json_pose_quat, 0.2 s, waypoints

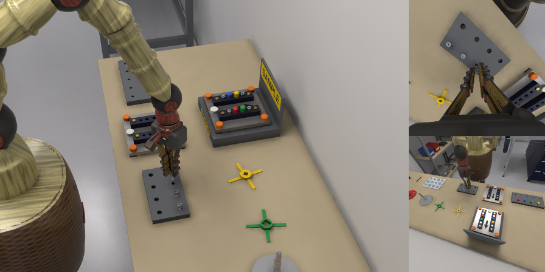R 474 58 80, 1 0 -100, -69 73 -1, 10. Base. Camera 308 -1055 1298, 17 70 -69, 97 -23 0
{"arm": {"position": [0.474, 0.058, 0.080], "rotation": [0.007, -0.369, 0.929, -0.002], "gripper": 0.010}, "base": [0.000, 0.000, 0.000]}

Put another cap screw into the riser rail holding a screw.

{"arm": {"position": [0.469, 0.082, 0.106], "rotation": [0.002, -0.522, 0.853, 0.000], "gripper": 0.000}, "base": [0.000, 0.000, 0.001]}
